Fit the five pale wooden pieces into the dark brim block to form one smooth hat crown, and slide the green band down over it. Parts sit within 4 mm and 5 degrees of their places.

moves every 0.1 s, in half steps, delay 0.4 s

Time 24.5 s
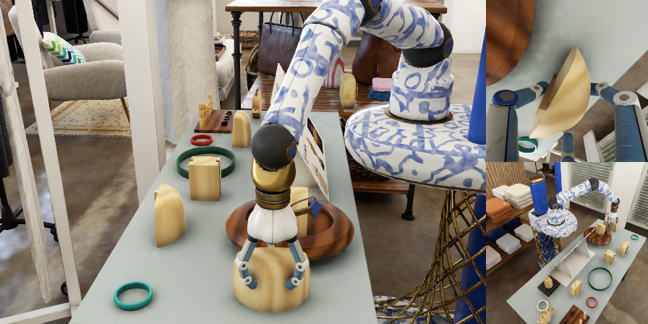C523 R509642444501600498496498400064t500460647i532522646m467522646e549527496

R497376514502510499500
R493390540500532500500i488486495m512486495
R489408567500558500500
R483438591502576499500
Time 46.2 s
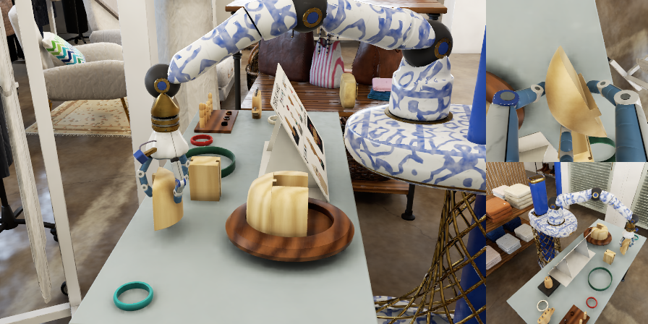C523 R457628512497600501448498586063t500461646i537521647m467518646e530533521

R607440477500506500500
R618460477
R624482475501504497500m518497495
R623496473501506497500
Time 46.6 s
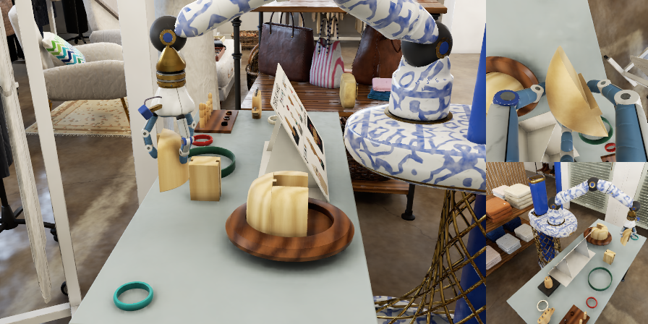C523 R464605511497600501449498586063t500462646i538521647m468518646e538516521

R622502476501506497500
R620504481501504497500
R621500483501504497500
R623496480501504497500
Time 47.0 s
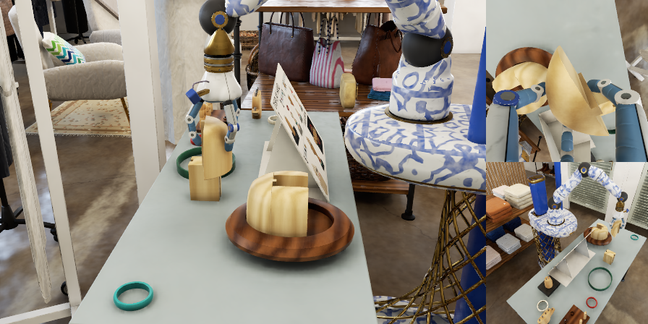C523 R489599506496600501452498588063t500462646i539521647m469519646e558496518

R623496480501506497500
R621502478i476488493m518498495
R619514479499504498500
R610528483499504498500
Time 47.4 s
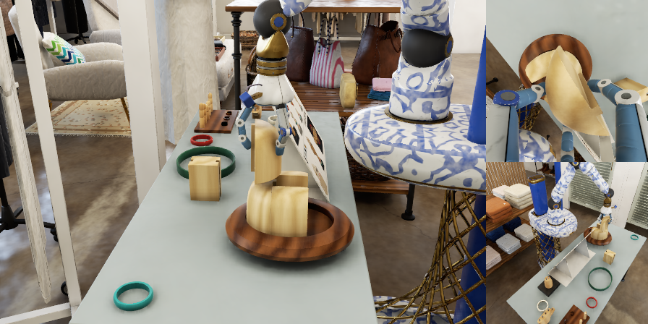C523 R516599502496600501455498589063t500462646i539521647m469519646e574485520

R565560490
R516586498t501510497i476488493m517497495
R486586502
R475570502
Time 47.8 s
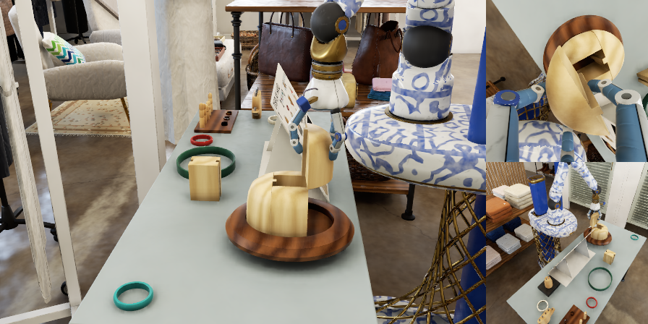C523 R542602497497600501458498591063t500463646i539522647m469520646e588479526

R477546503
R484524502
R492510501t501509498i475489493m517498495
R498504501
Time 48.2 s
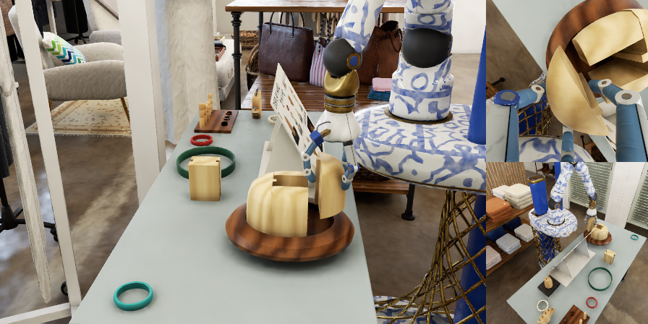C523 R545619497498600501459498591063t500463646i539522647m469520646e583484517

hold
hold
hold
R494502500503506501500
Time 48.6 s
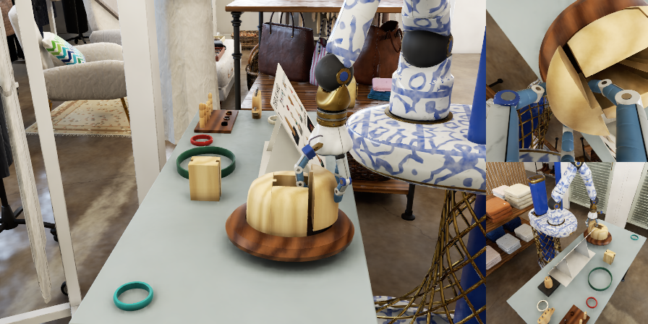C523 R543624497498600501459498591063t500463646i539522647m469520646e576488513

R489506500506510500500
R490506502
R494506500
R498510501
R500514500
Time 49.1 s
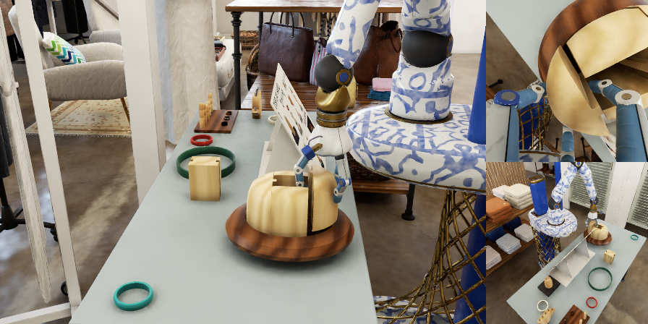C523 R542625497497600502461498592063t500463646i538523647m469520646e576489512

R502514499
R503512501
R503508501
R503506501
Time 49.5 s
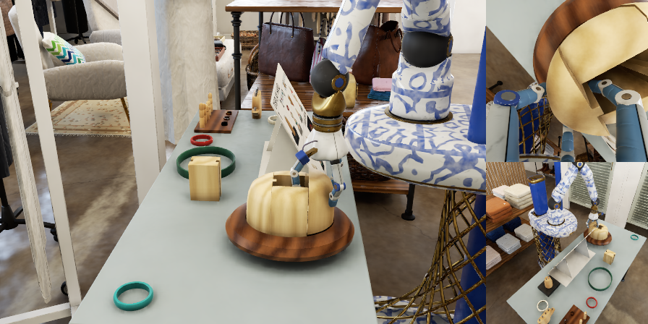C523 R541627497498600504463496593063t500463646i538523647m469520646e575491510

hold
hold
Rt501506499i481492496m512497497
R503498501t500502499i493497499m504499499
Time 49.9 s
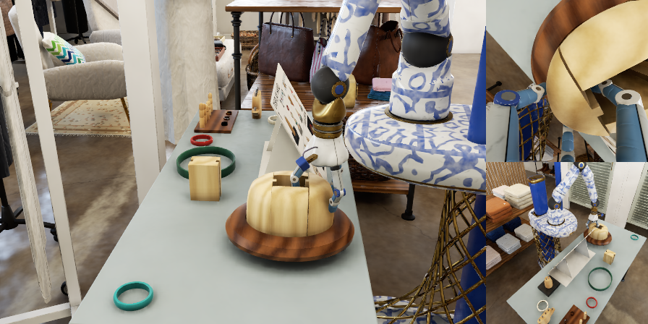C523 R541630497498600504463496593063t500463646i539523647m469520646e573492508

Rt500499500i501500500m499500500
Rt500499500i501500500m499501500
Rt500498500i500501500m498501500
Rt500497500i500501500m498502500
Rt500493500i503502500m493504500
Rt500490501i506504500m490505501
Rm491503501
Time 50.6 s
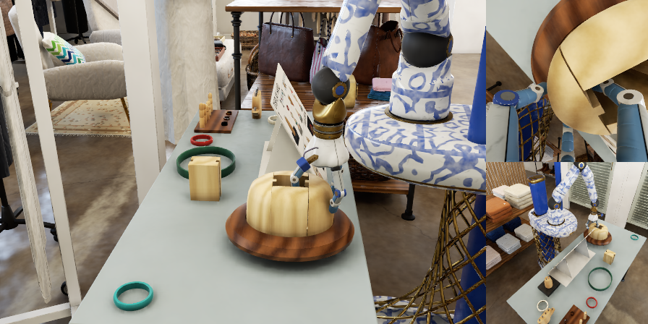C523 R541630497498600504463496593067t500462646i542524647m468520646e573492508

Ri502501499
R500490500t500498500i498499500
R500468500498500501500i497498500
R497440499496500502500i497498500
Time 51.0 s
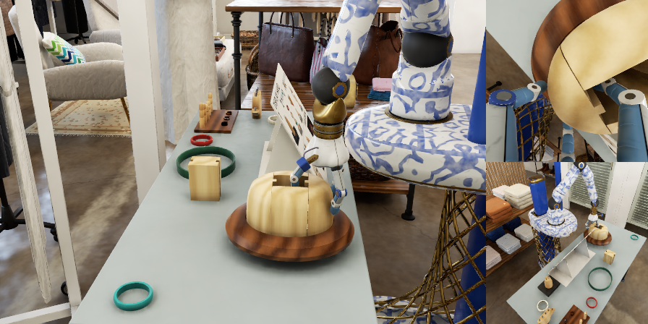C523 R541630497498600504463496593078t500455646i545526647m462524646e573492508

R495410498
R477410501t500497500i501500500m497502500
R431450511
R391488523499498498500
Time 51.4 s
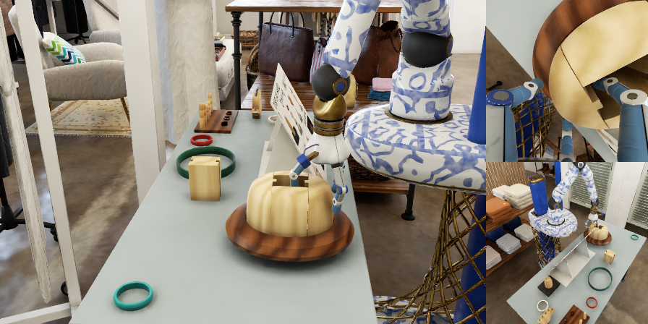C523 R541627497498600503463496593086t500450647i546527647m457525647e575490510

R376502536
R381502547500498500500
R387504555501498502500
R393508566501498502500e437536509
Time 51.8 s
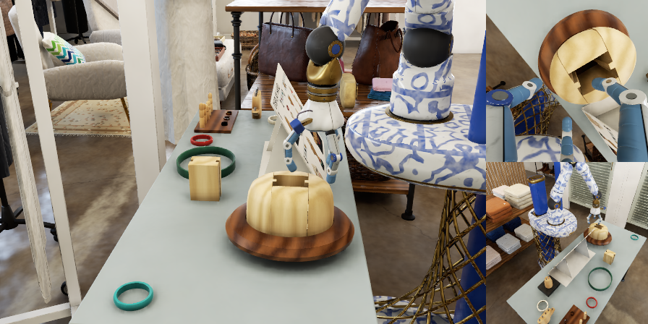C523 R534611498497600502463497593088t500448647i545526647m455526647e581484518

R400508578
R410508587499498503500
R420510594499498503500
R426516599501498502500
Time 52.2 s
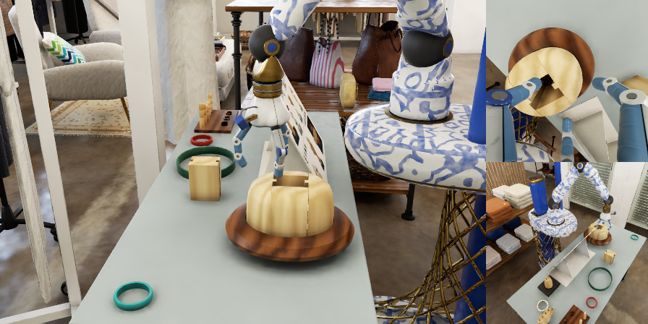C523 R508612507499600502461498592089t500448647i546526647m455527647e565491518

R437526604501498502500
R448528604
R455522596
R466514575501498502500
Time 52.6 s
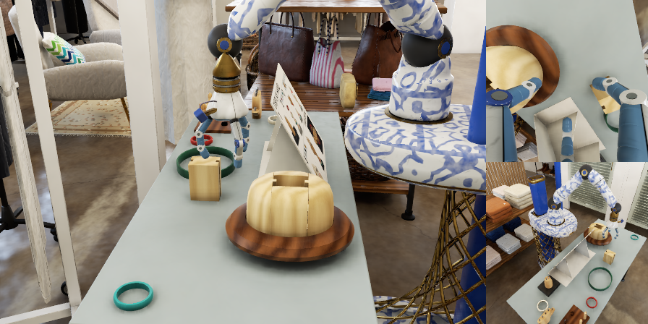C523 R486614528498600501460498592089t500447647i546526647m455527647e548501527

R483510544
R496508521
R499506509
hold
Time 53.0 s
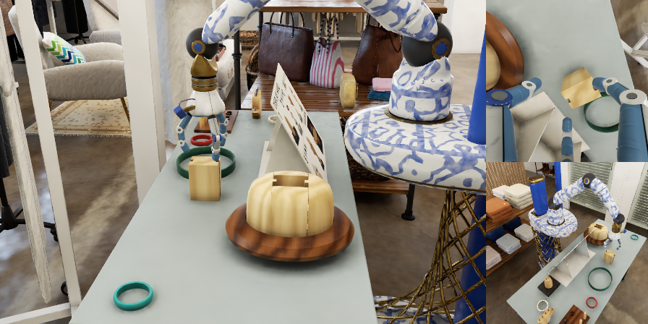C523 R476619547498600501459498591089t500447647i546526647m455527647e540507535

hold
hold
hold
R500526500t500504500i496498500m503498500
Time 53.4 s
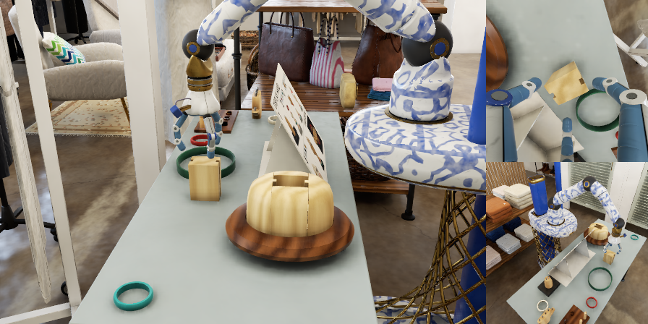C523 R473621554498600502458498591089t500447647i546526647m455527647e537510538

R500552500498500501500t500505500m504497500
R500556500t500505500i496498500
R501544502t500505500i496498500m504497500
R500524500t500505500i496498500m504498500
Rt500505500i496498500m504498500
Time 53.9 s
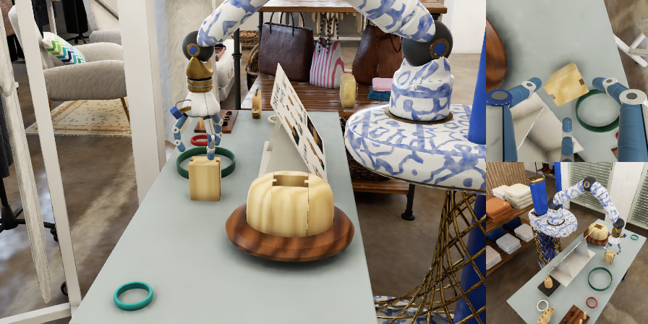C523 R473624554498600502458498591088t500448647i545526647m455526647e537511538

Rt500505500i496497500m504498500
Rt500505500i496497500m505497500
Rt500505500i496497500m505497500
Rt500505500i495498500m505497500
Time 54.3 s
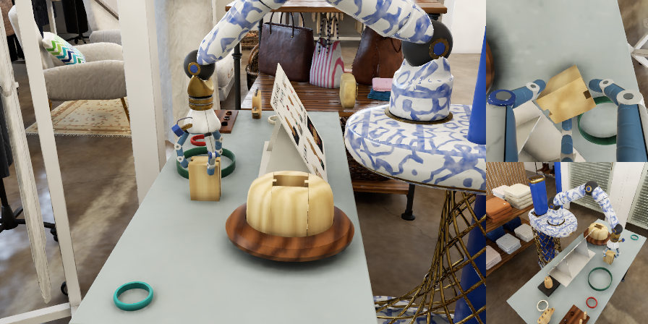C523 R473633554498600501458498591076t500455647i540523647m460523647e533516539

Rt500505500i495498500m500500499
Rt500504499i495497499m505497499
Rt500510497i489492497m515491496
Rt500516495i481488493m523485492
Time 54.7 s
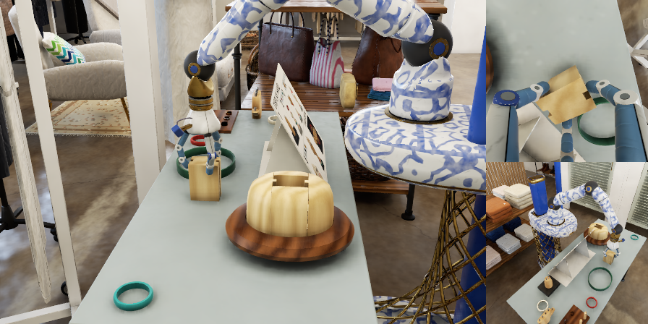C523 R473633554497600501458498591065t500461647i536520647m464521647e533516539

Rt500518494i482489493m523484491
Ri485491494m520484491
R501494502i486492495m520483492
R500472500m519483492
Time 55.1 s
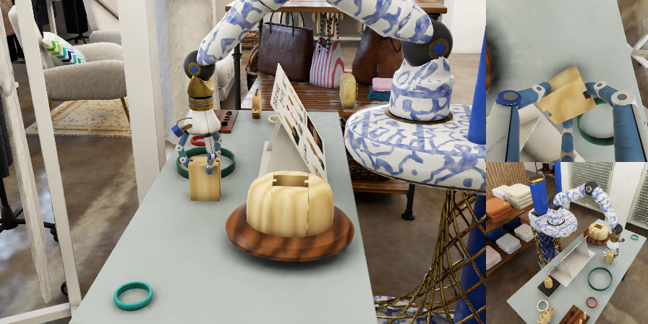C523 R473633554497600501458498591057t500464646i530517646m467521647e533516539

R500446500m519482492
R499414503
R499392503502500499500
R504378498t500518494m518481492
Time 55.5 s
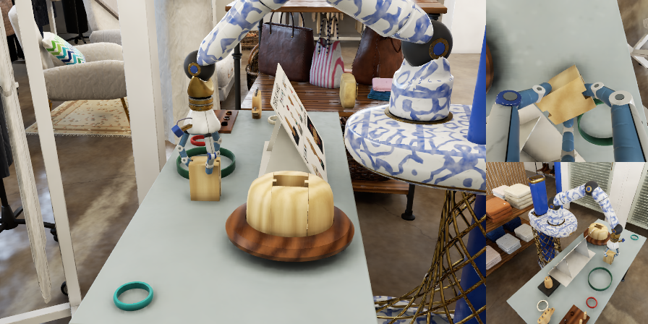C523 R473633554497600501458498591055t500464646i528516645m469521646e533516539

R512376487
R535400464
R558432437m518480491
R574460418
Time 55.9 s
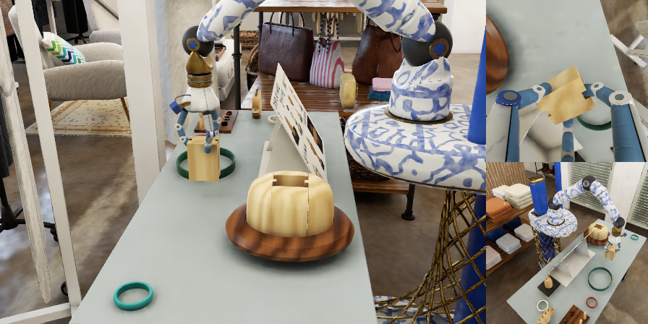C523 R473616554497600501458498591054t500464646i528516645m469520646e539507539

R579476409499502498500
R580480406t500518494i489492495m518481491
R581480408499502498500
R584484409
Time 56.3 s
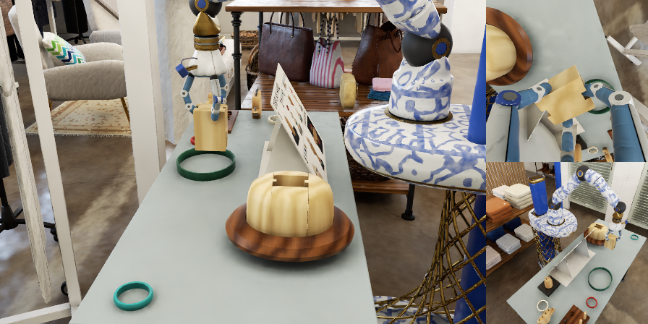C523 R480595546497600502458497591054t500464646i527516645m468519646e553494536

R585488411499502498500i490493496m518480491
R584488409
R581488408
R566500423i491494497
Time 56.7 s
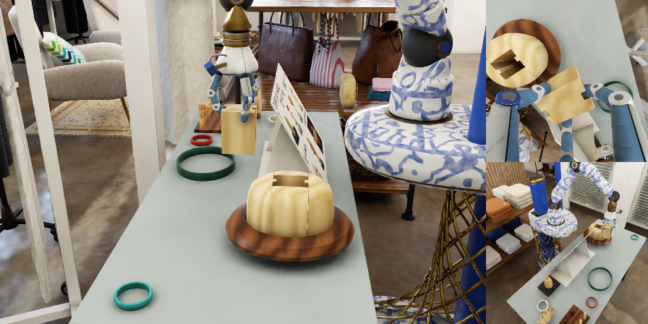C523 R498590527497600501459497591054t500463646i527515645m467519646e568485531

R547516446499502498500
R523522471e502504480
R507522491i493494497m518480491
R500516500
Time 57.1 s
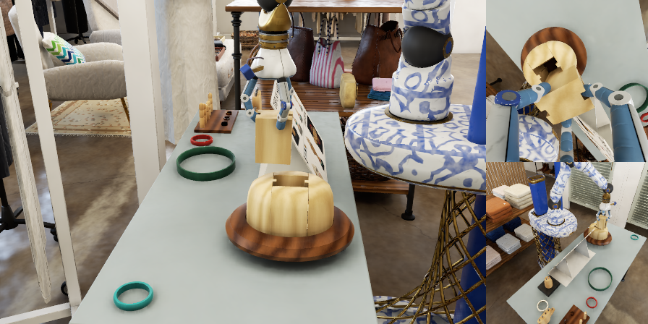C523 R516588507497600501460497592054t500463646i526515645m467518646e581480530

R500508500
R500502500
Rt499519494i494494498m517480491
hold
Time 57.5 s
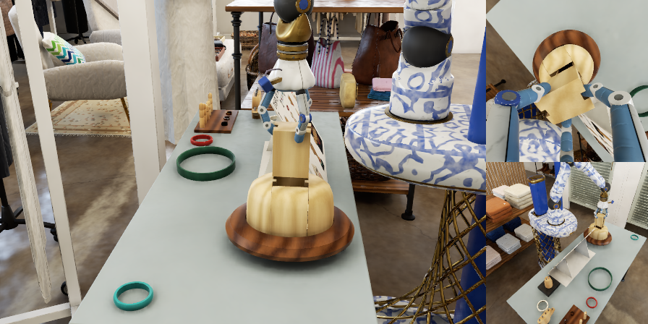C523 R522592499498600502461498592054t500463646i526515645m467518646e582480526

hold
R500506500500496500500
R498512501499494498500
R498514501499496498500t499519494i495494498
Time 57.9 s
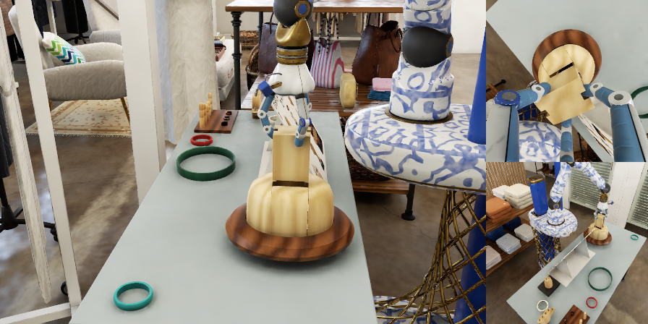C523 R522594499498600501461498592055t500463646i527515645m467518646e581481526

R499510503
R501508502
R501508502
hold
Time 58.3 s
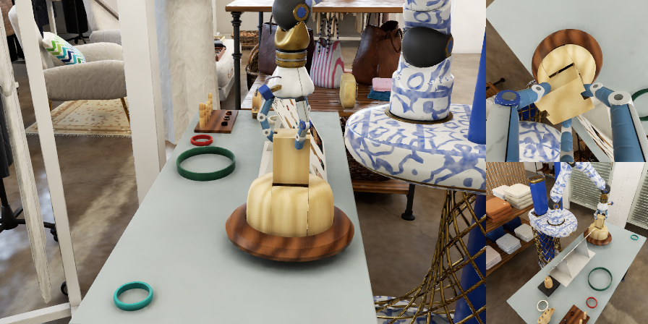C523 R522596499498600501459499591055t500463646i527515645m467518646e580481525

hold
hold
R501520502501500502500
R501542502t499519494i496494498m518480491
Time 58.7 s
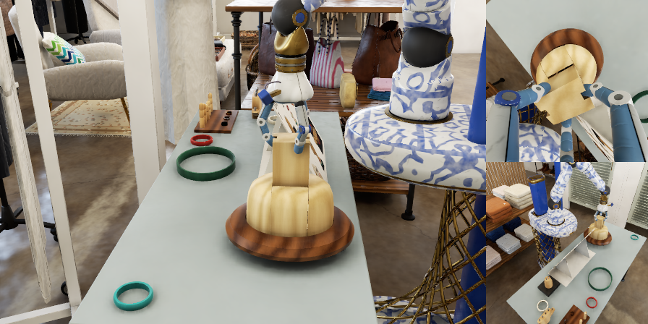C523 R522598500498600501458499591055t500463646i527515645m467518646e579482524

R498554501
R498556501
R499552503
R499544503
R501534502i496494498m519480490
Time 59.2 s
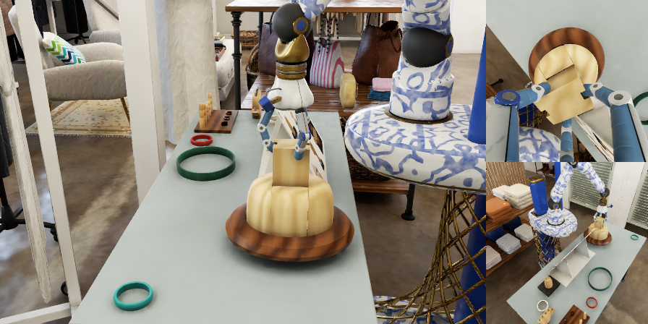C523 R522603500498600501459498591055t500463646i527515645m467518646e577483522

R501524502
R501514502
Rt499520494m517481492
hold
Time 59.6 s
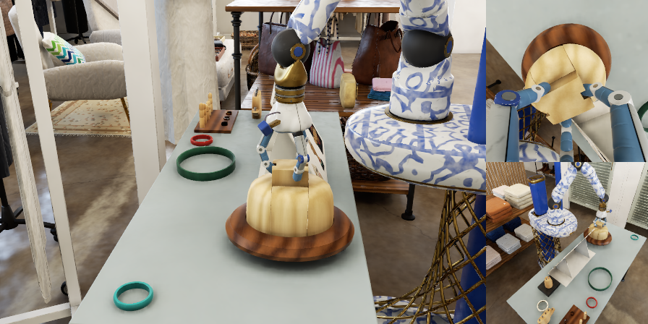C523 R522614500498600501459498591055t500462646i527515645m467518646e571488518

hold
Rt499515497i500496501m515488495
R501504502500500500500t499495502i515506503m495499502
Rt499461499i538521502m464518500
Rt500438487i557535492m449530493
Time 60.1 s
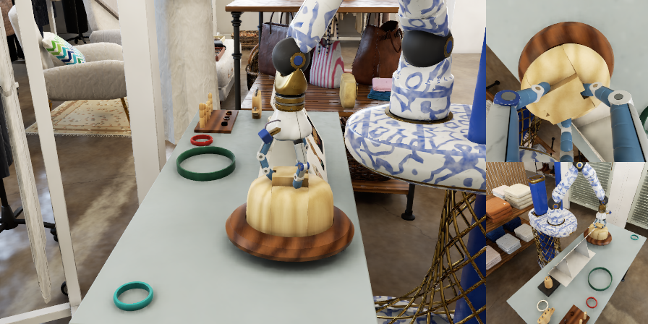C523 R522617500498600501459498591055t500462646i527514645m468517646e569489517

Rt500446483i554534486m447534483
Rt500467482i532520483m470520483
Rt500486490i518511486m483511486
hold
hold
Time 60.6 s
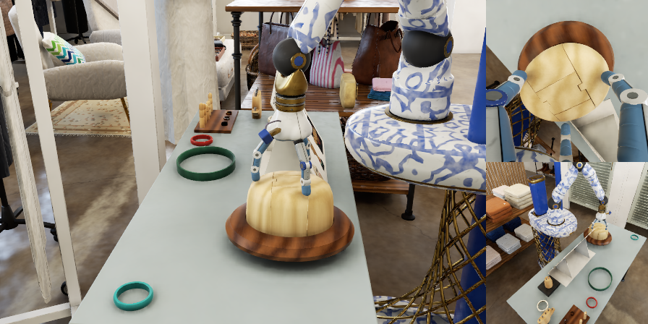C523 R522618500498600501459498591142t500413642i570539646m429539646e569489517

Rt500498497
Rt500500499
R491486504
R476468510
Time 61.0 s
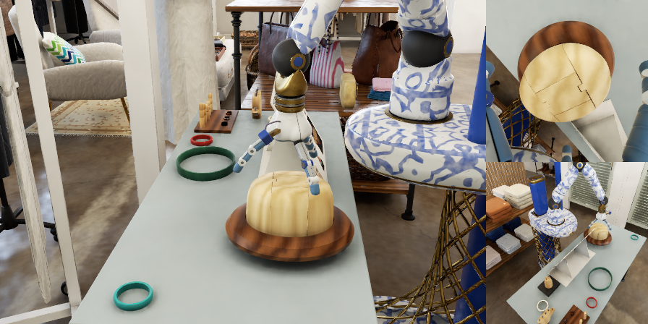C523 R522618500498600501459498591142t500391629i594554630m405554629e569490517

R449458523
R420460537
R401464547
R397468553
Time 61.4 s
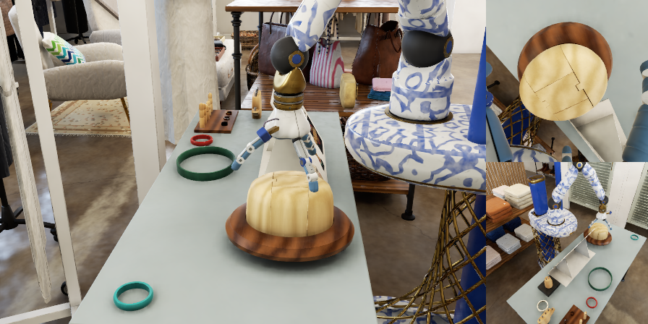C523 R521615501498600501459498591142t500391627i594554630m405555629e569489517

R398476563
R406488576
R409500585501500502500
R416510591
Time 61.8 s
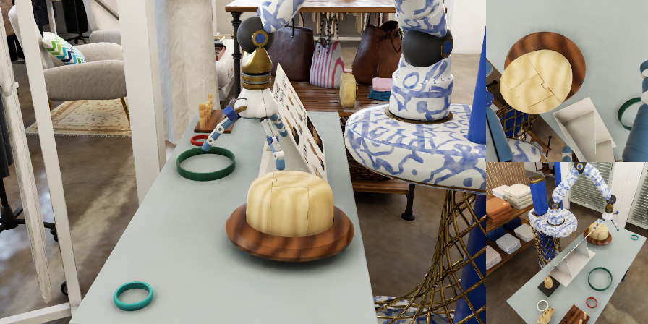C523 R503607509498600501459498591142t500391627i594554630m405555629e565490521

R426520598
R438526601
R450526605
R462524607
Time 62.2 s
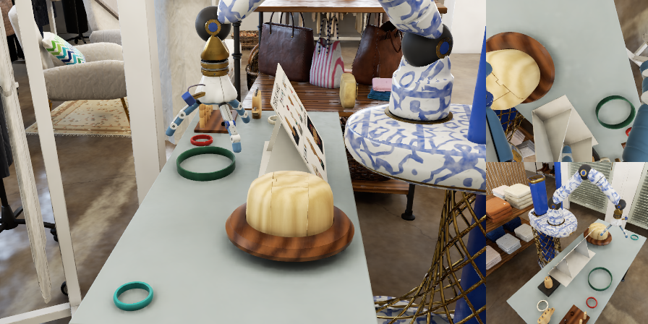C523 R482605526498600501459498591142t500391627i594554630m405555629e552497527

R474522610
R486520614
R498520616
R505522617
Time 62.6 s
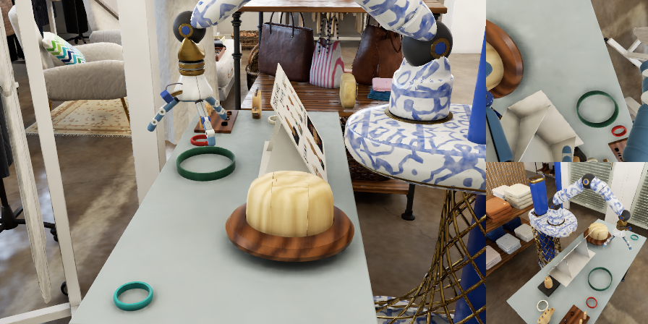C523 R469610548498600501459498591142t500391627i594554630m405555629e540506537

R512522618
R518526618
R524524605
R525520583
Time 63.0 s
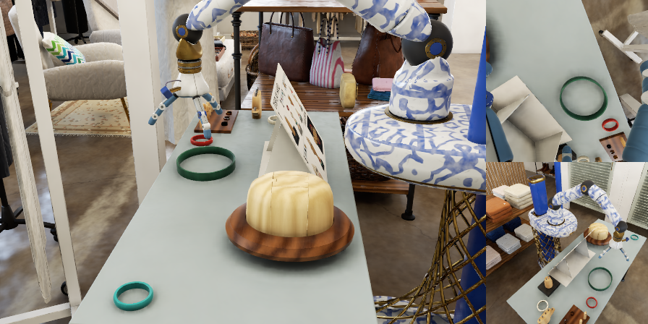C523 R466615573498600501459498591142t500391627i594554630m405555629e535512550

R520516554
R511516526
R504512509
R501506502
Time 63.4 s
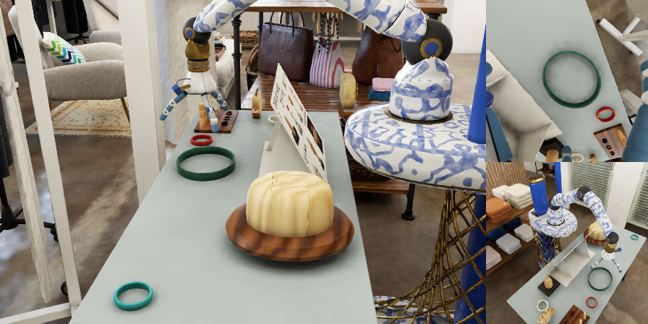C523 R470621597498600501459498591142t500391627i594554630m405555629e533516563

hold
hold
R501526502
R502554504
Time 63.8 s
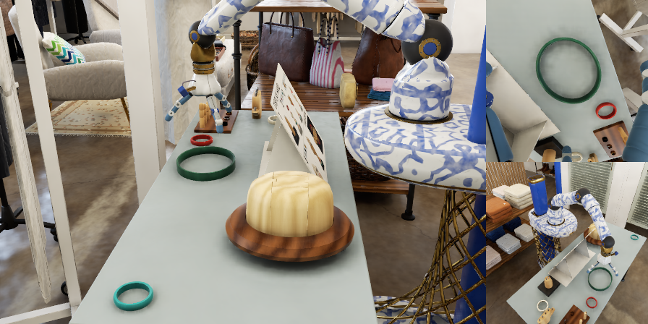C523 R472623603498600501459498591142t500391627i594554630m405555629e533517568

R504578505
R503590503t500503502i497499502m503499502
R501592502t500505504i495497504m505497504
R498588501t500505504i495497503m505497503
